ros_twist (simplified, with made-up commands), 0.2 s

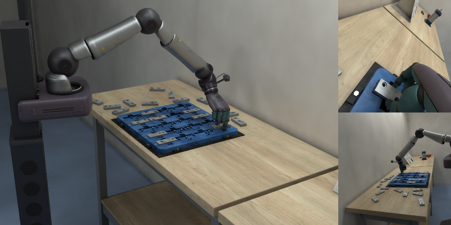R 684 -31 36, 0 0 -100, 27 -96 0, 12, tips 16 27 124, 15 65 125, 7 43 69, -10 40 62, -19 34 61. Base. Camera -11 -1737 810, 25 90 -37, 96 -26 0

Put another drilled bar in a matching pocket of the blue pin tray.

twist: {linear: {x: -0.002, y: -0.001, z: -0.029}, angular: {x: 0.00, y: 0.00, z: 0.00}}
gripper: {position: 0.001}
thumb: {thumb_x: 0.000, thumb_y: 0.000, thumb_z: 0.000}
index: {index_x: 0.000, index_y: 0.000, index_z: 0.000}
middle: {middle_x: 0.000, middle_y: 0.000, middle_z: 0.000}
ring: {ring_x: 0.000, ring_y: 0.000, ring_z: 0.000}
little: {little_x: 0.000, little_y: 0.000, little_z: 0.000}
cmd_vel: {linear: {x: 0.000, y: 0.000}, angular: {z: 0.00}}
